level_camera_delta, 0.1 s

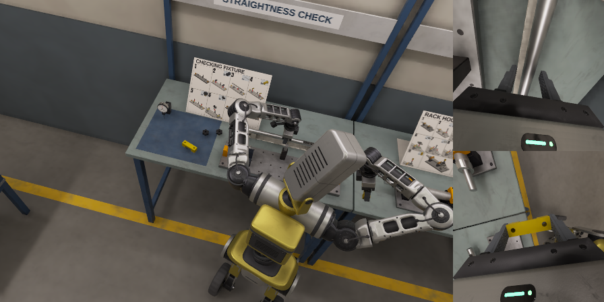R 677 1133 712, 33 94 -9, -27 0 -96, 80. L 416 1298 1114, 6 98 20, 23 -21 95, 46. Base. Camera 1348, 6 79 61, 100 -8 0

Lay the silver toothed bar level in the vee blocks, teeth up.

R500500500500500500490 L500513503 B500500500
